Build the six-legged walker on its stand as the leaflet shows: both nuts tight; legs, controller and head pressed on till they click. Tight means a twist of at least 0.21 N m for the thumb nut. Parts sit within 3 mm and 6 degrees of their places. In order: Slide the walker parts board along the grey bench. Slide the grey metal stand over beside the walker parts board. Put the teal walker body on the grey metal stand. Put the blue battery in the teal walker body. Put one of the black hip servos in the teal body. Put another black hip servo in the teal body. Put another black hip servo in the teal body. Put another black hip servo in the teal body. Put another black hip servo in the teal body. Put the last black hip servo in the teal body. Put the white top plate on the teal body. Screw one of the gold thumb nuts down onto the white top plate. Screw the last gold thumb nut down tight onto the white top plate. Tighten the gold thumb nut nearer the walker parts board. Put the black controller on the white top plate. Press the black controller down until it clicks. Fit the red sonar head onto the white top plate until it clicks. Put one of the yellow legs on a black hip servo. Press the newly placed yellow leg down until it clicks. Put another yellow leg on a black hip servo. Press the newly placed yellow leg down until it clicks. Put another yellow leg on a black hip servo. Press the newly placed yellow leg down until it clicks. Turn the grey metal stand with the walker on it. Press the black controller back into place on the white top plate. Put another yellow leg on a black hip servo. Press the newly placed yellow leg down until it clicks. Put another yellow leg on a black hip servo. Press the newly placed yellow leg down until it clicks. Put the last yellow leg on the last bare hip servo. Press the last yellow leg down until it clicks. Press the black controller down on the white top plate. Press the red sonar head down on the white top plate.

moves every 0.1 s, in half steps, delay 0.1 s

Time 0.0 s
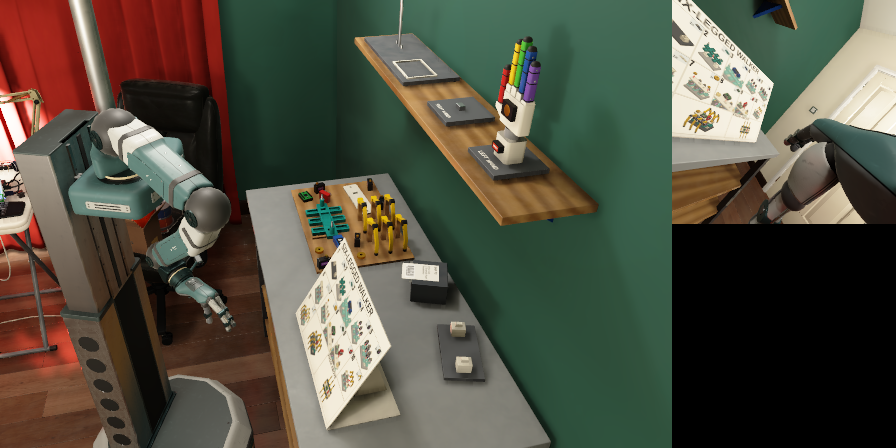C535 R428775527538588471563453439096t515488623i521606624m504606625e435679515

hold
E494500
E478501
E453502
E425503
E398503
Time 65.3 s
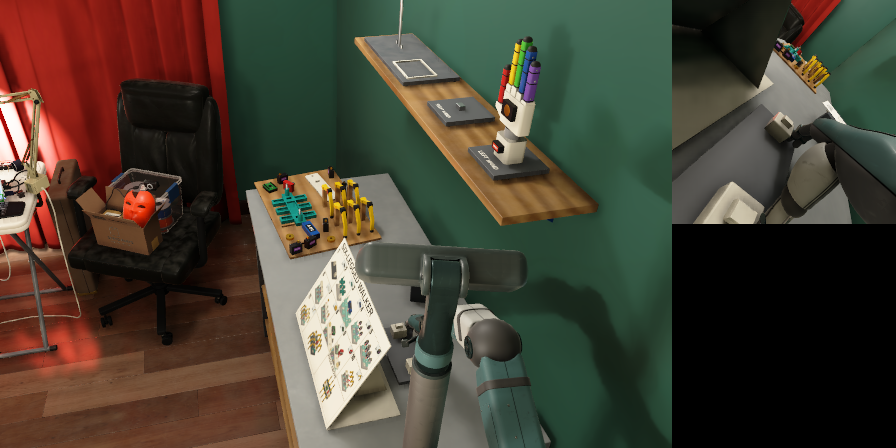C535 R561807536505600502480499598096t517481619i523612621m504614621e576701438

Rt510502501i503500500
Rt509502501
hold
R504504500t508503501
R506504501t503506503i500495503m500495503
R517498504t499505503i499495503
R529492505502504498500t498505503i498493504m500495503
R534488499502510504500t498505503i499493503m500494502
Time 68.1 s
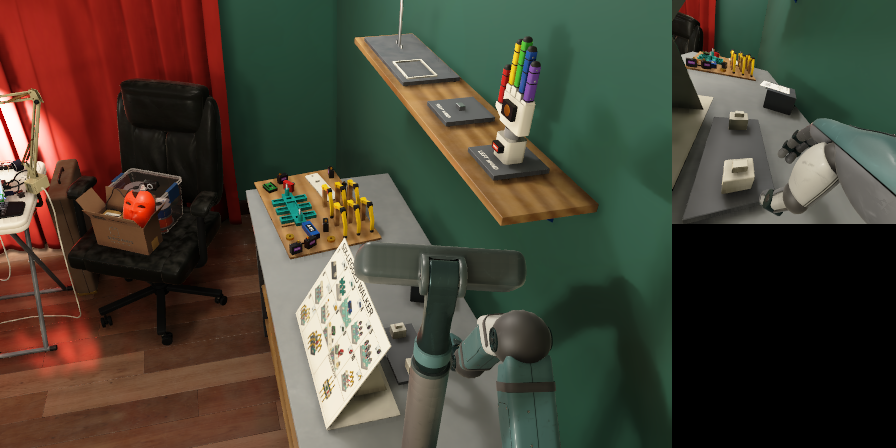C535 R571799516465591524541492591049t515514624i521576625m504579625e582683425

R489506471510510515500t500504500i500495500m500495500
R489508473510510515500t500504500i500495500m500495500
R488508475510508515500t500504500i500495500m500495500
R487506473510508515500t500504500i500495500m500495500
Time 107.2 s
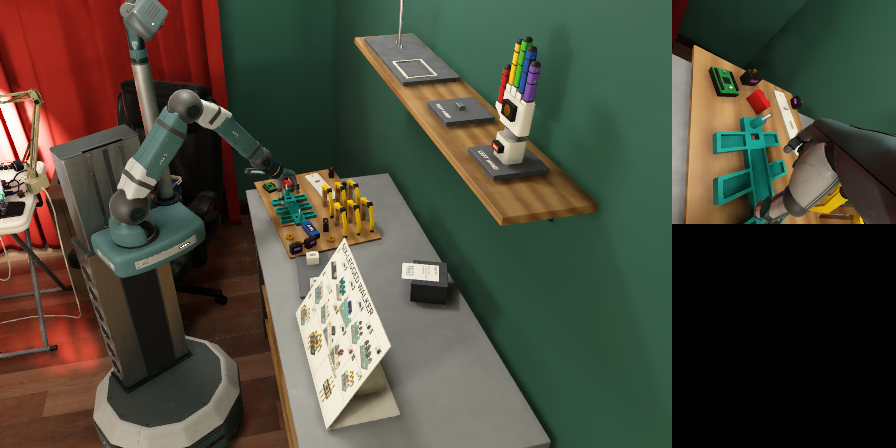C535 R462796711520597488553500585052t515502624i515593626m506544574e394680652

R500518500
hold
hold
hold
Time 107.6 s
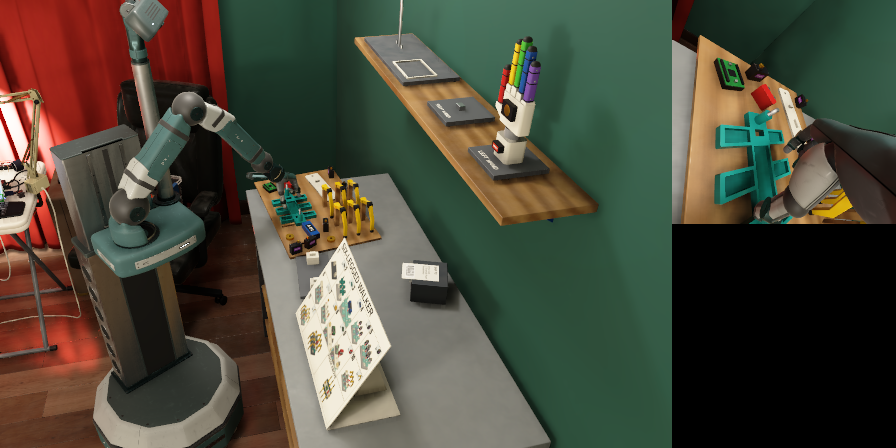C535 R463799711521597487552500586052t515501624i515593626m506544575e395682653

hold
R504510500
R506522500
R506530500
R502530500
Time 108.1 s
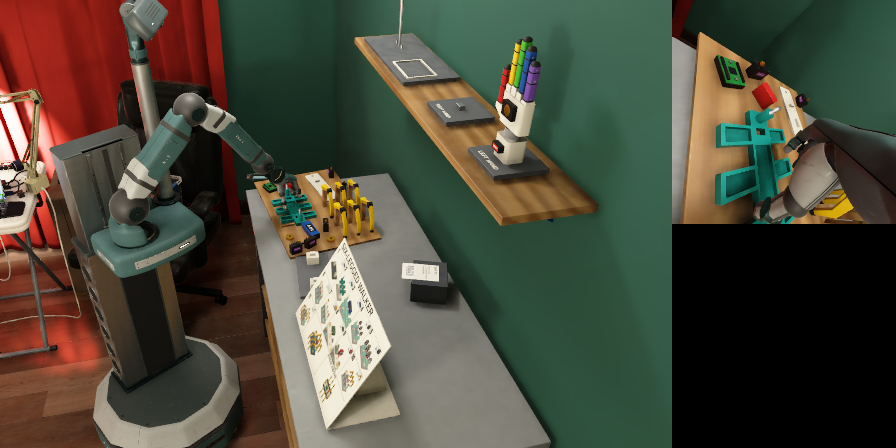C535 R464802712521597487552500585052t515501624i515593626m506544575e397683654

R500526500
R500522500
R500512500
hold
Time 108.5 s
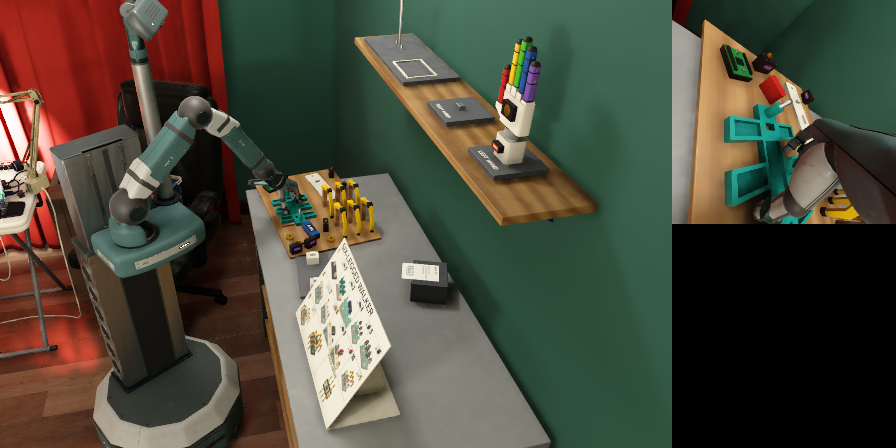C535 R464807712521597487552500585052t515501624i515593626m506544575e399687656

hold
Rt500506500i500497499
hold
Rt500506500i500496500
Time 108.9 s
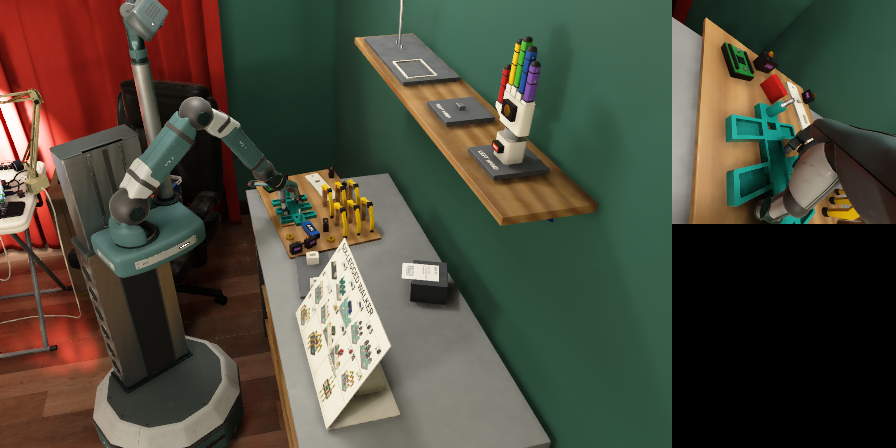C535 R464808712521597487552500585048t515504624i515591625m506544575e399687656

Rt500505500i500493500
Rt500505500
Rt500505500i500495500
Rt500504500i500495500
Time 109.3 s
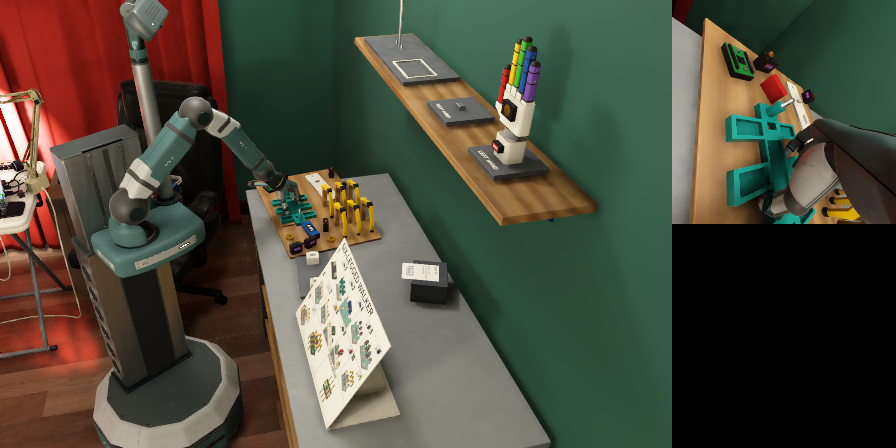C535 R464808712521597487552500585038t515511624i515583625m506544575e399687656

Rt500503500i500494500
Rt500503500i500499500
Rt500503500i500496500m500500499
Rt501511499i501489499m500500497
Rt502518498i502481498
Rt501519497i502481497m500500497
Rt501521497i502479497m500500497
Rm500500497
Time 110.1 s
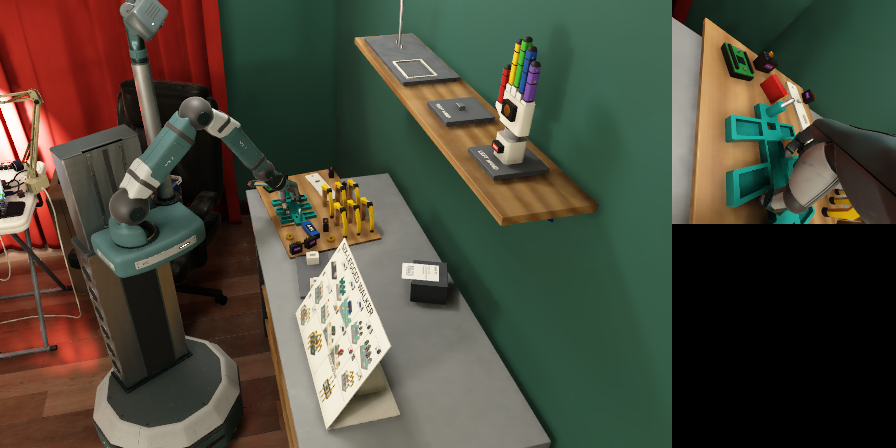C535 R464808712521597487552500585032t515514624i516579625m506544571e399687656

Rm500500497
Rm500500497
hold
R500492500i502480496m500500497
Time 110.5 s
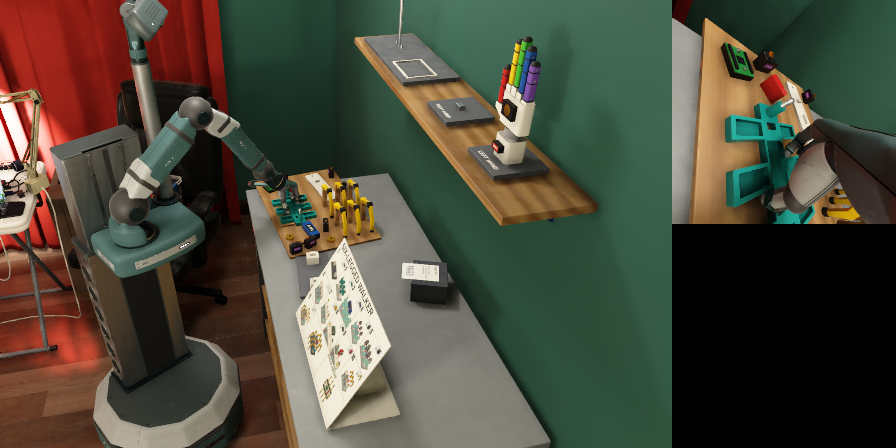C535 R464808712521597487552500585032t515514624i516579626m506544568e399687656

R500480500
R500460500m500500497
R498444500
R490430501500498500500
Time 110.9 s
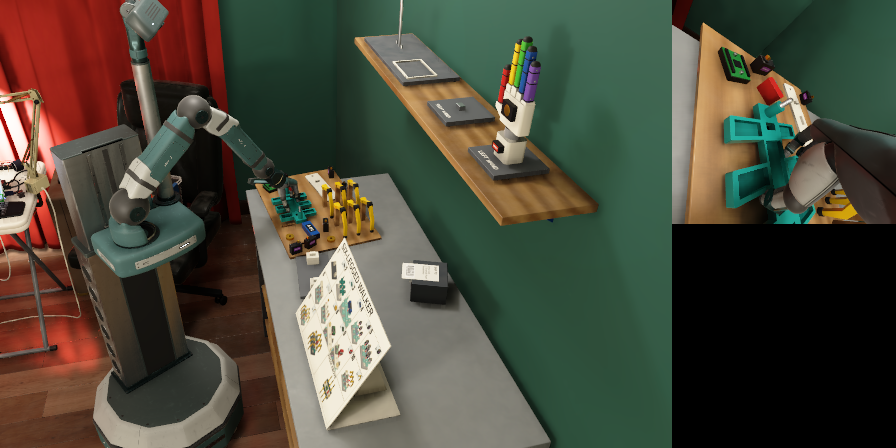C535 R464804712521597487552500585032t515514624i516578626m506544564e398685655

R476426507498494500500
R443450515498488498500
R415480521498482498500
R409496523498480498500
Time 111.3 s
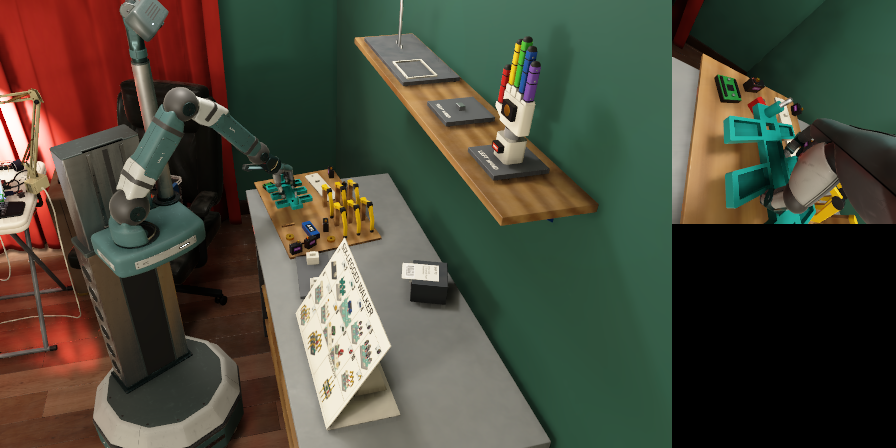C535 R458791713523597488548500588032t515514624i516578626m506544563e390676650

R421498521498482498500
R439500517498486500500
R455500513500492500500
R475500509500496500500
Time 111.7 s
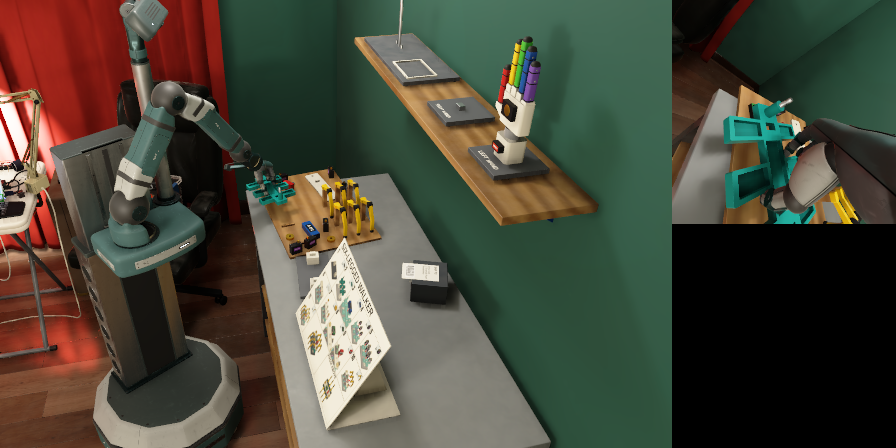C535 R442790717526596489536501593032t515514624i516578626m506544563e382673650

R490498503
hold
hold
hold
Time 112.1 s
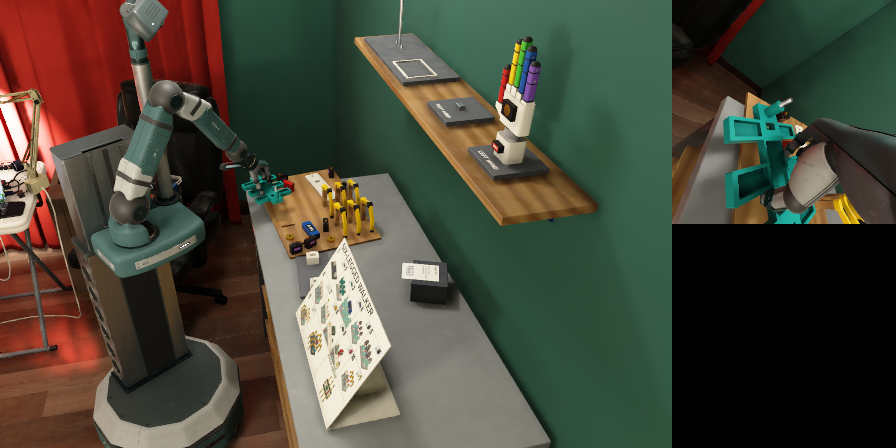C535 R439790718526596490534500594032t515514624i516578626m506544563e381672651

R500500500500500500500 B500500499
B500500491
B500500476
R500498498 B500500458
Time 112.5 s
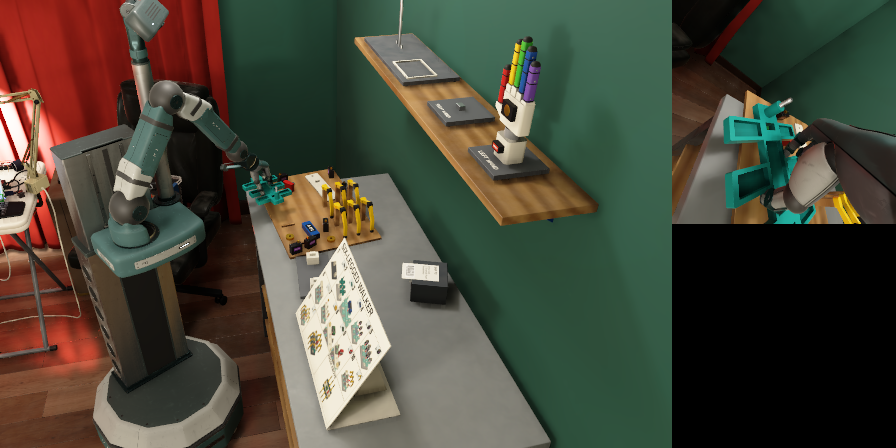C535 R440790717526596490536501593032t515514624i516578626m506544563e381672650

R500498496 B500500444
B500500435
R500498498 B500500432
B500500433
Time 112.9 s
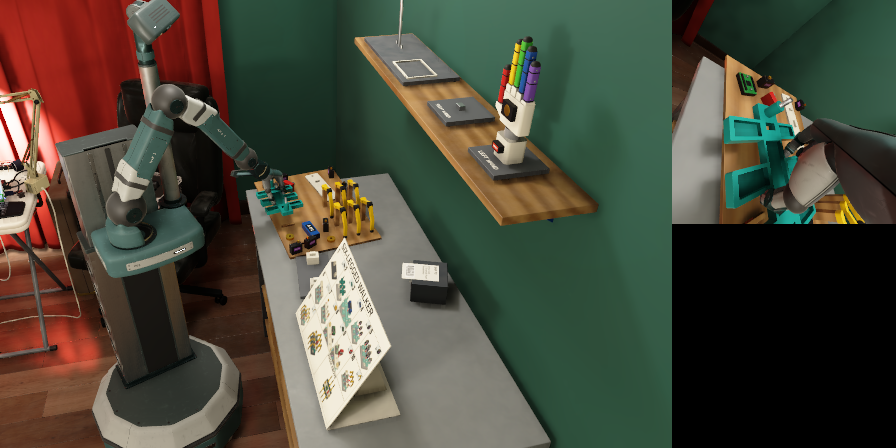C535 R454790698524596485551501586032t515514624i516578626m506544563e384672644

B500500439
R500498500 B500500450
B500500465
B500500483
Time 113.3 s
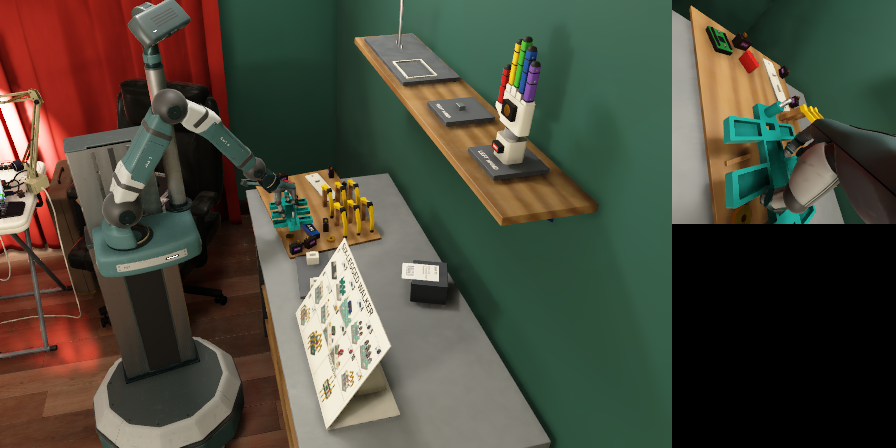C535 R465790678521596482565500576032t515514624i516578626m506544563e387672635

R499498503 B504500496
B514500502
B527500503
Rt502521496i501480496m500501499 B539500503
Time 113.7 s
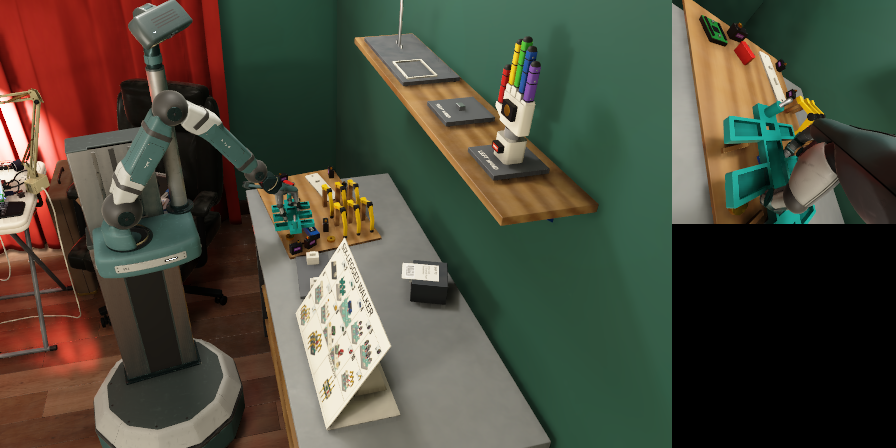C535 R467790673521596481566501575032t515514624i516578626m506544563e388672632

B549500503
B557500503
B562500503
B564500504
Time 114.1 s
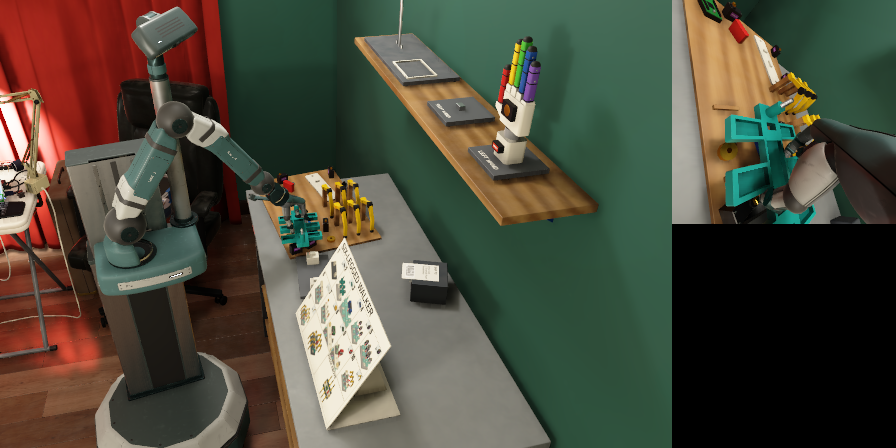C535 R475790653521596481565501576032t516514624i515578625m506545562e395672614

B563500504
B560500504
B554500504
B546500503
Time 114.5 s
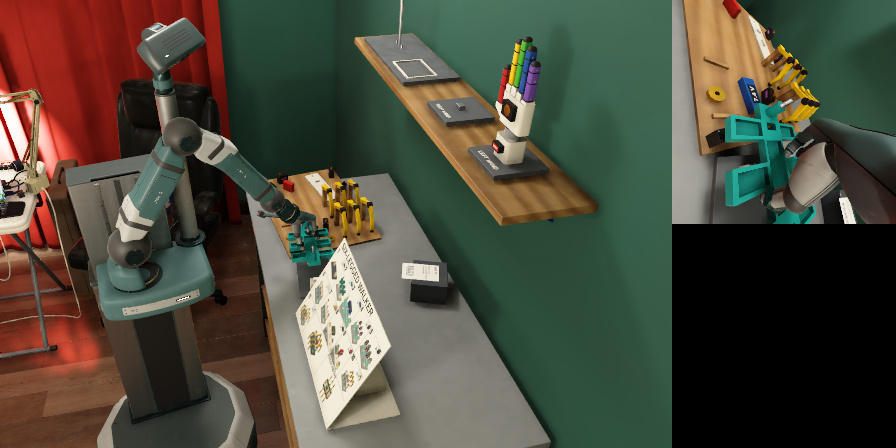C535 R484790630521596482564500577032t516514624i515578625m506545562e406672589

R499500502 B535500502
B523500501
hold
hold
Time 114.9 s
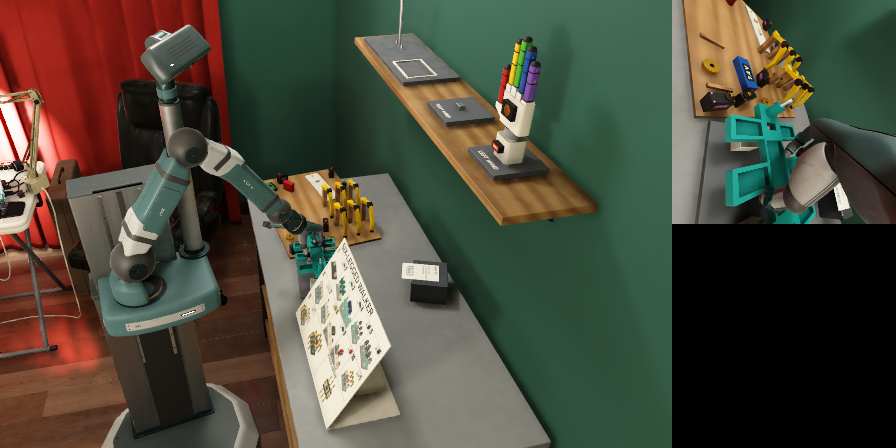C535 R489790619521596482564500577032t516514624i515578625m506545562e412672575

hold
hold
hold
R497498497502504501500
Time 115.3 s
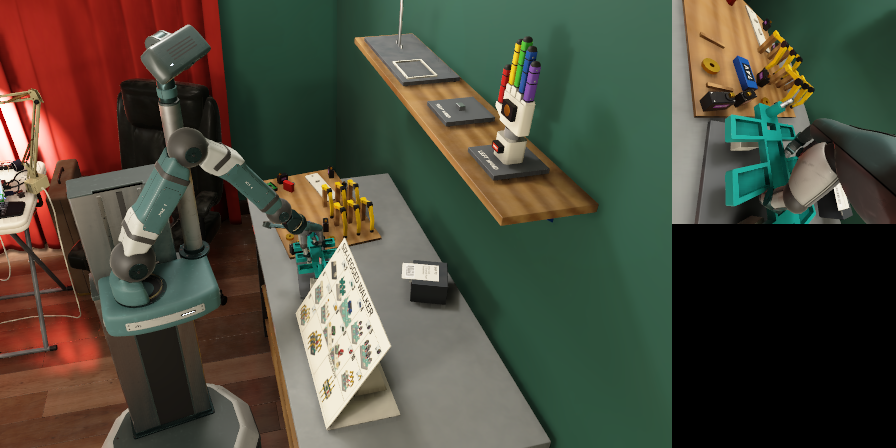C535 R489790619521596482564500577032t516514624i515578625m506545562e412672575

R494498493503506503500t500520496
R493502490504508505500
R493508490506510505500
R494514493
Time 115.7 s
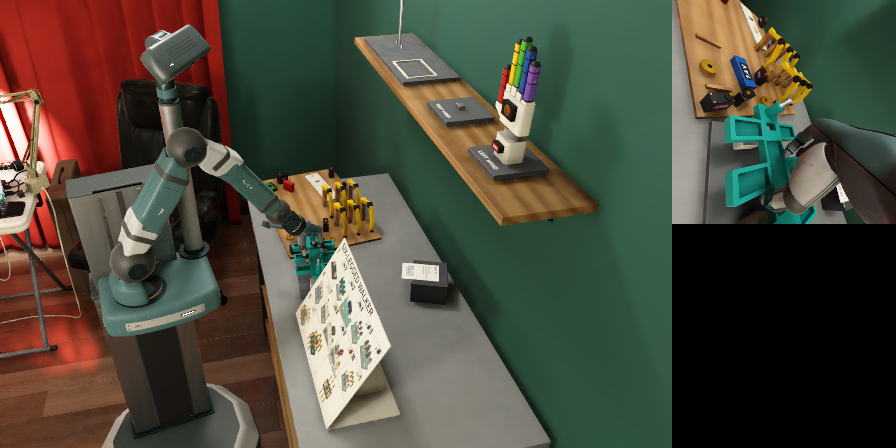C535 R488791617518597483568500574032t516514624i515578625m506545562e411672574

R497518497
R499512498
hold
hold
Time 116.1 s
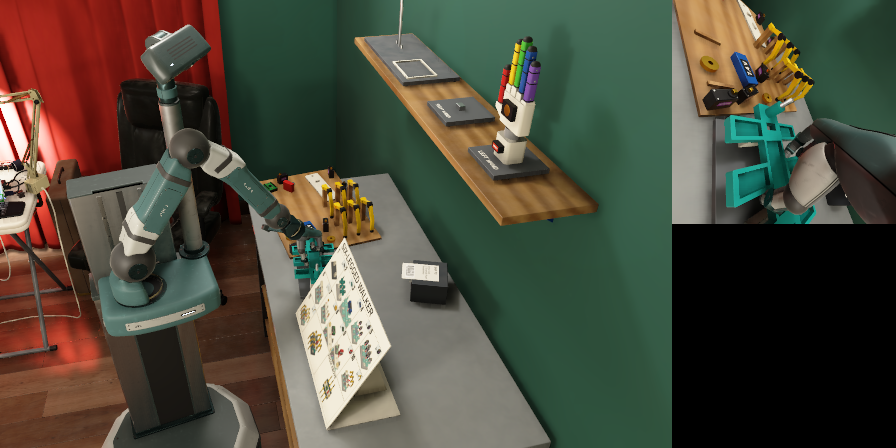C535 R487794617517597484569500572032t515514624i515578625m506545562e413673575

hold
hold
R499510498
R499518498499498498500
R500520500
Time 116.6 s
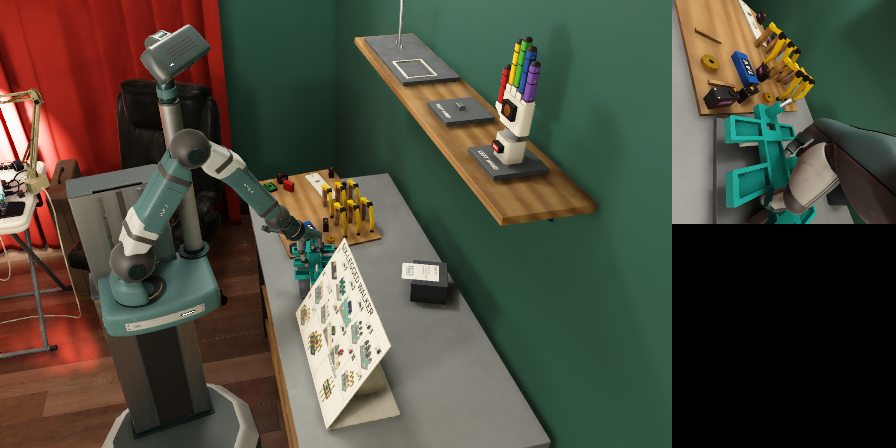C535 R487795617517597484569500572032t515514624i515578625m506545562e413673575

R500516500500500500500
R498512501
R499516498
R499516498
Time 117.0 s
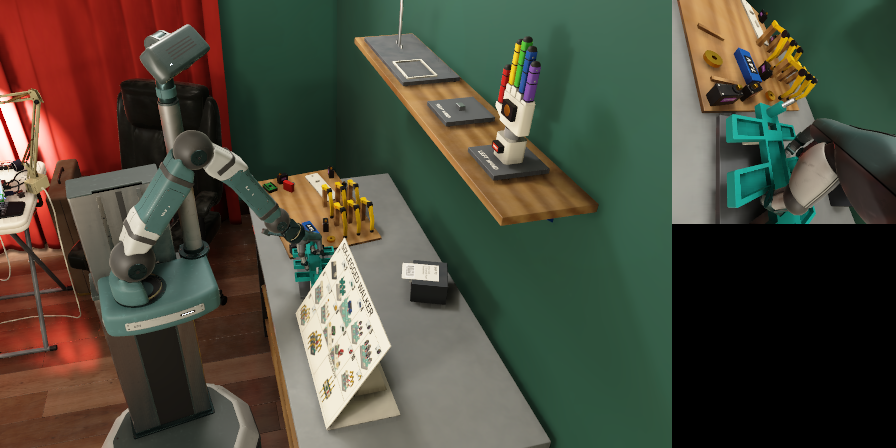C535 R487797617518597484569499573033t515514624i515578625m506545562e415675576

R500508500
hold
hold
Rt500516498i501485498
Rt500505500i500495500
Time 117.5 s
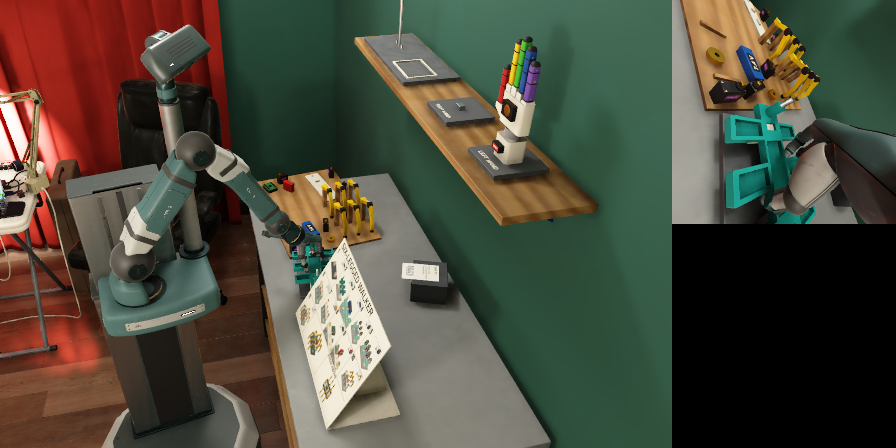C535 R487799617518597484569500573033t515513624i515579625m506545562e416676577

Rt500499500i500501500
Rt500497500i500503500
Rt500496500i500504500
hold
Ri500502500
Rm500499502
R500498500m500499506
R500486500t500501500
R500470500t500506500i500495500m500500510
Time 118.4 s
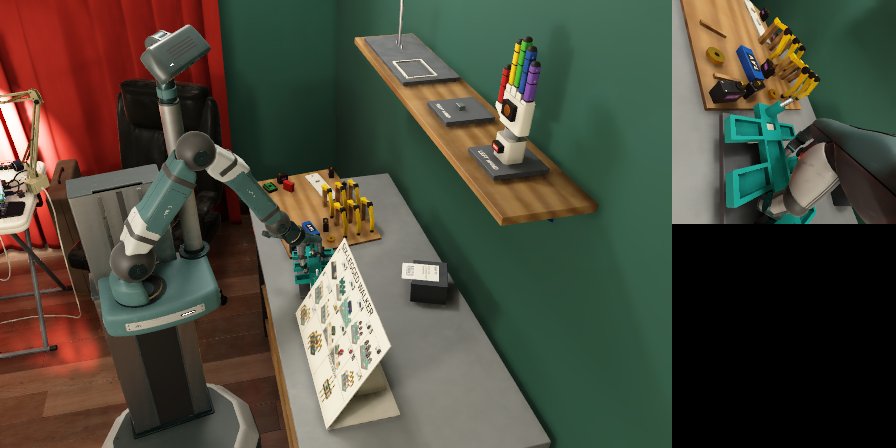C535 R487799617517597484569500573040t515509624i515583625m506544565e416676577

R499456498m500500507
R499448498
R500446500i500498500
R500446500t501508499i501492499m500500498
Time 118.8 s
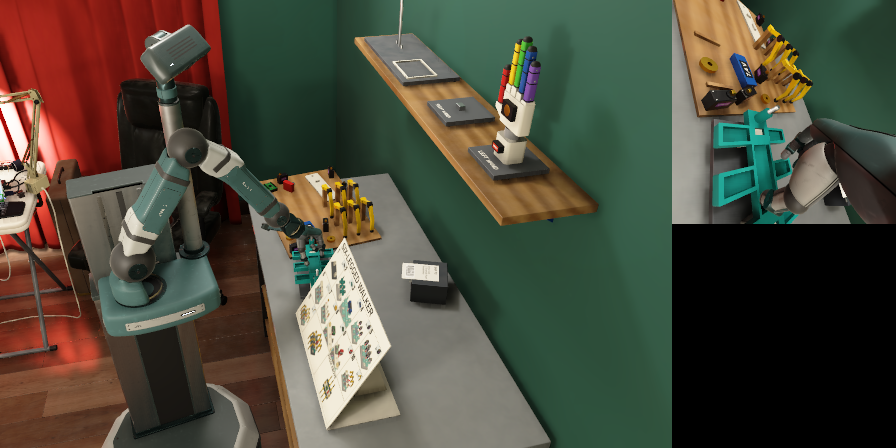C535 R487791617518597484569500573032t515514624i515579625m506544574e411672574

R500456500t500502500i500496500m500499500
R500468500i500501500m500500501
R500484500t500497501
hold
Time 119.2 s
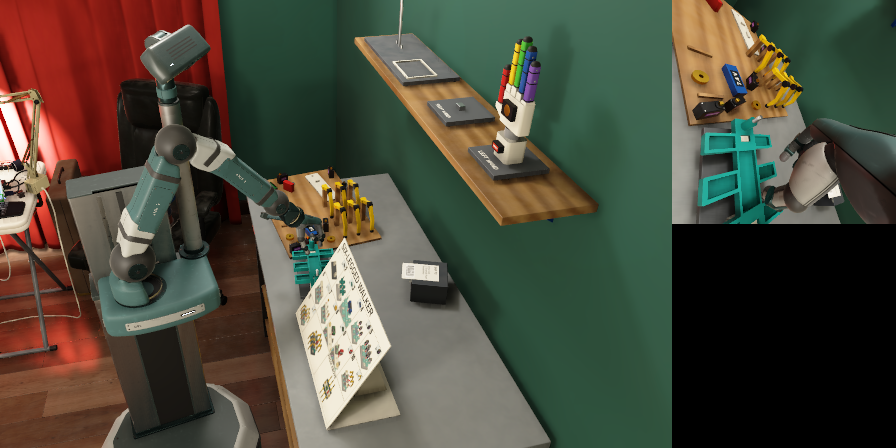C535 R487781617518597484569500573027t515517624i515575625m506543574e406668571

hold
B499500501
B494500506
B484500516
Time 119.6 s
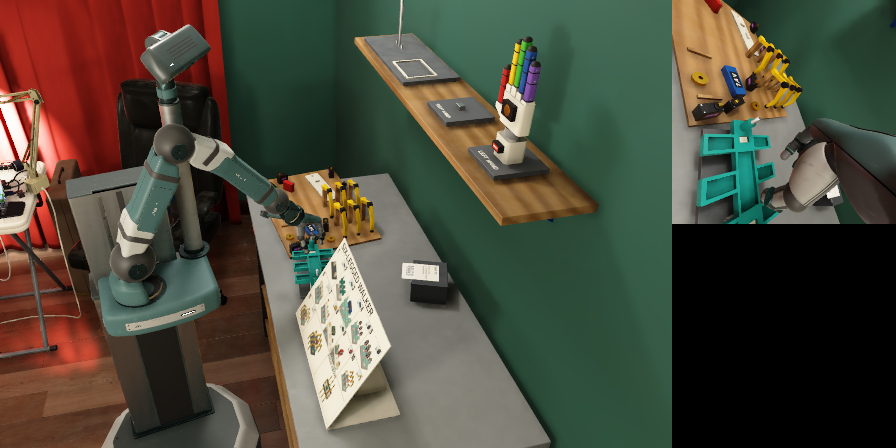C535 R487781617517597484569500573030t515515625i515577625m506544575e405668571

B471499528
R497500505 B460499539
B450498548
B443497555
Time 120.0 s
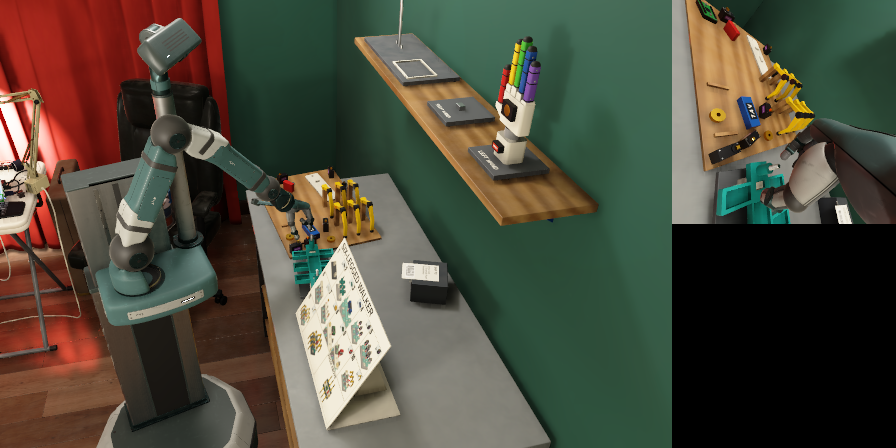C535 R476781641519597486562500579030t515515625i515577625m506544575e400668584

R498498502 B438497560
B435496562
B434496564
B435496562
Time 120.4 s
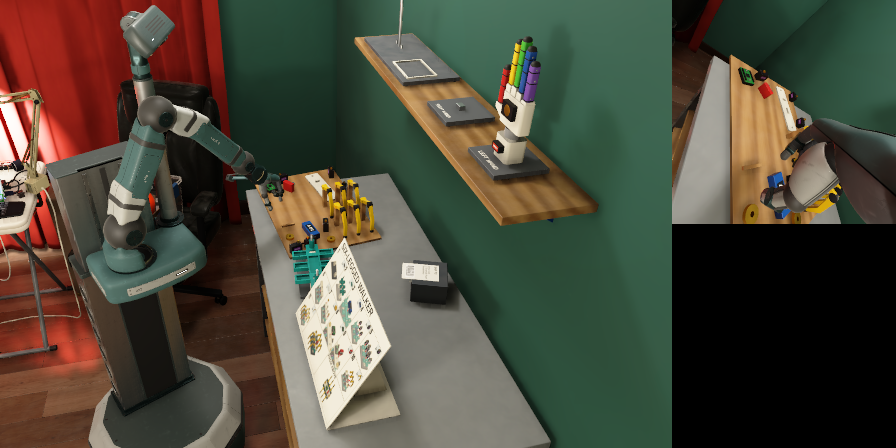C535 R447781684521597489546500589030t515515625i515577625m506544575e384668613

B440497557
B447497551
B455498543
B464498533
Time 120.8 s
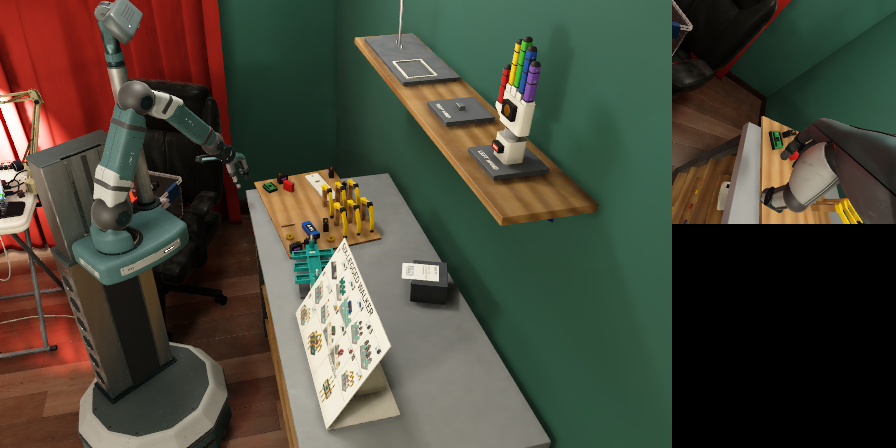C535 R415781718523597493530500595030t515515625i515577625m506544575e363668638

R500500498 B476499522
B488499510
R503500495
hold
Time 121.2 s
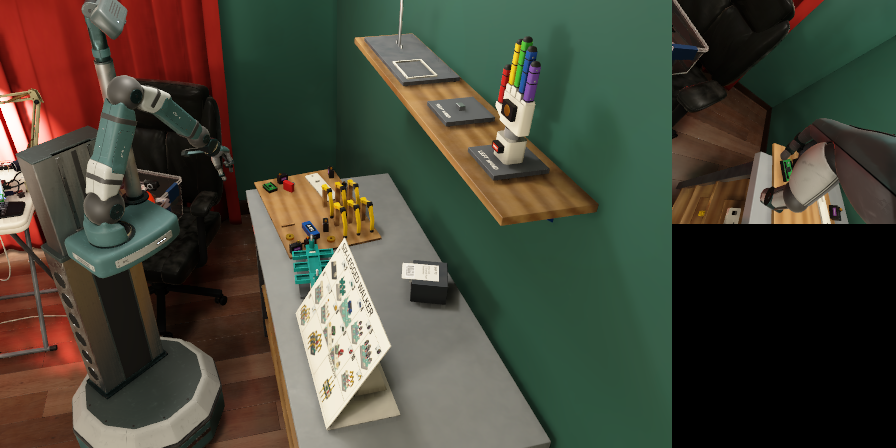C535 R402781728523597494525500597030t515515625i515577625m506544575e353668648

hold
hold
hold
hold
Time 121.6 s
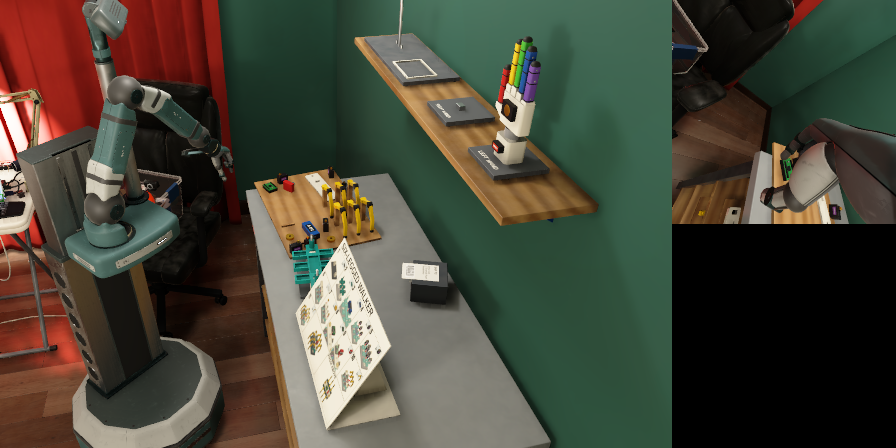C535 R403781728523597494525500597030t515515625i515577625m506544575e353668648

R517502489500506500500 B500500500
R536506477502512502500
R555508463501518504500
R570510452501524504500
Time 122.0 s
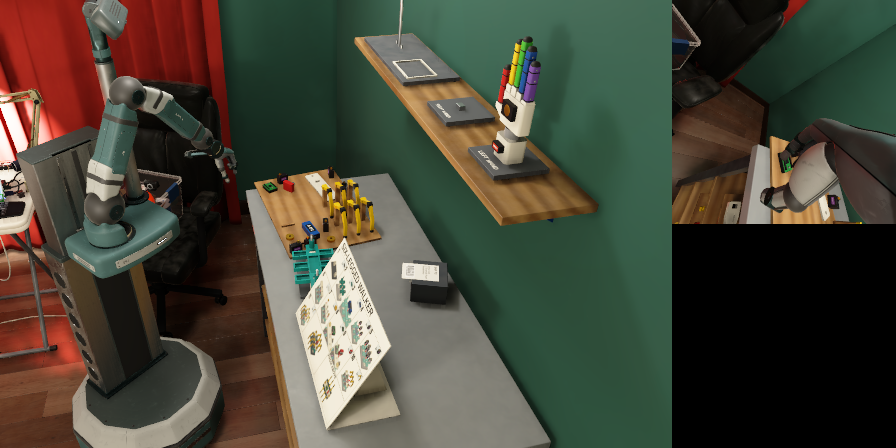C535 R407782724522597493531500595030t515515625i515577625m506544575e354668648

R584512444503528505500
R593514440503530505500
R597514437503530505500
R598514435503530503500
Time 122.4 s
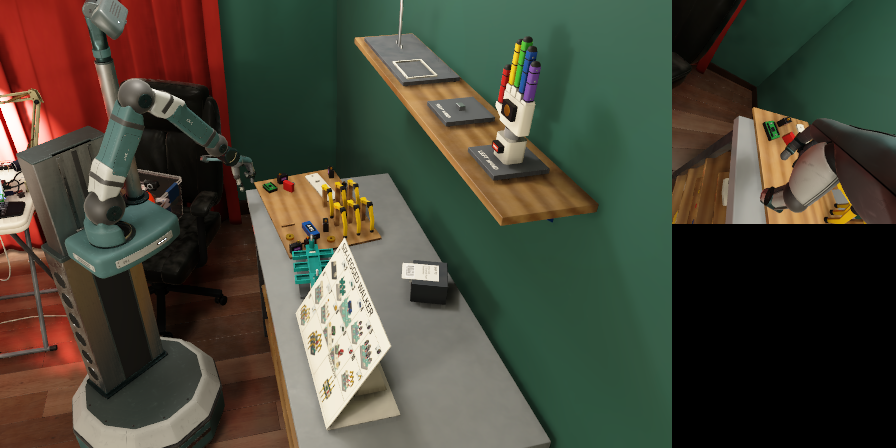C535 R425784713516598491550500586030t515515625i515577625m506544575e361669646

R596514433503530503500
R596514433503530503500
R598514433503528503500
R598516433503528503500
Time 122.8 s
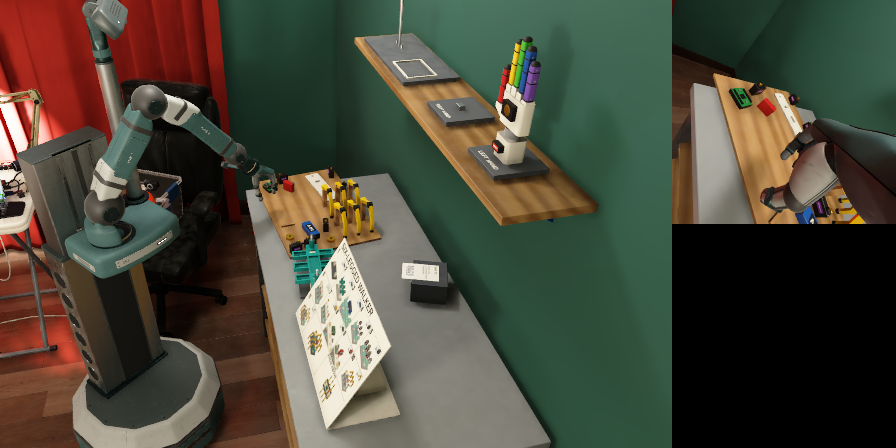C535 R444788700511599491568499573030t515515625i515577625m506544575e370673644

R596514433503528503500
R596514433503526503500
R596514433503526503500
R592514434503526503500
